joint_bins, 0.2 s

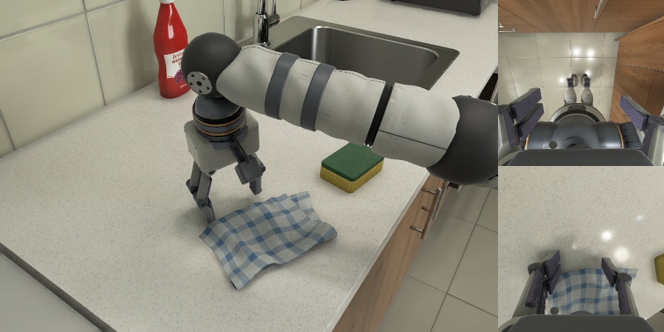R joints 141 25 -90 50 50 -95 39, 304 -642 35, -21 -8 -97, -87 46 15, 70. L joints 165 4 97 72 -41 -112 81, 280 -21 217, 0 0 -100, 0 -100 0, 120. Torso joints 371. Camera 699 -331 456, -66 -46 -59, -58 82 0

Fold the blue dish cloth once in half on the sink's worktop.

127 130 127 123 129 121 151 150 128 128 128 128 128 128 128 255 128
